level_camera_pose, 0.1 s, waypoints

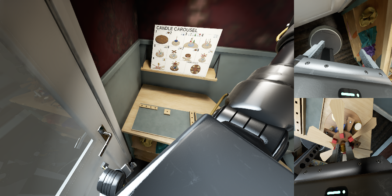R 582 549 324, 0 100 0, 92 0 38, 17. L -111 689 91, 9 97 24, 72 -23 66, 110. Base. Head -38 47. Camera 749, 0 73 69, 100 0 0
R646637331500600500592500538017 L472672273509597524572477566110 B500500500 E500500

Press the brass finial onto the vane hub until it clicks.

R646638331500600499593500538015 L472672273509596525572476565110 E501500
